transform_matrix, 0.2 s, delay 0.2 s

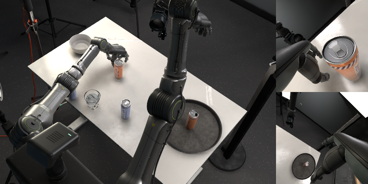R 710 -29 695, 0 0 -100, 100 0 0, 114, tips 18 -13 147, 25 124 148, 5 125 149, -15 125 145, -33 123 122. L 873 484 33, 6 -5 -100, -96 27 -7, 40, tips 18 -16 148, 18 -96 149, 7 -52 88, -12 -48 79, -25 -47 71. Camera -119 -461 1534, 48 37 -80, 67 -74 5
right matrix: -0.001 1.000 -0.003 0.710 1.000 0.001 -0.002 -0.029 -0.002 -0.003 -1.000 0.695; gripper: 0.114; thumb: 0.018 -0.013 0.147; index: 0.025 0.124 0.148; middle: 0.005 0.125 0.149; ring: -0.015 0.125 0.145; little: -0.033 0.123 0.122
left matrix: -0.276 -0.959 0.059 0.873 -0.961 0.273 -0.046 0.484 0.029 -0.069 -0.997 0.033; gripper: 0.040; thumb: 0.018 -0.016 0.148; index: 0.018 -0.096 0.149; middle: 0.007 -0.052 0.088; ring: -0.012 -0.048 0.079; little: -0.025 -0.047 0.071

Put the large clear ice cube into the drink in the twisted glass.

right matrix: -0.001 1.000 -0.001 0.710 1.000 0.001 -0.001 -0.029 -0.001 -0.001 -1.000 0.695
left matrix: -0.275 -0.946 0.173 0.879 -0.961 0.277 -0.013 0.521 -0.035 -0.170 -0.985 0.078; gripper: 0.043; thumb: 0.018 -0.014 0.148; index: 0.018 -0.098 0.149; ring: -0.012 -0.048 0.078; little: -0.025 -0.047 0.070
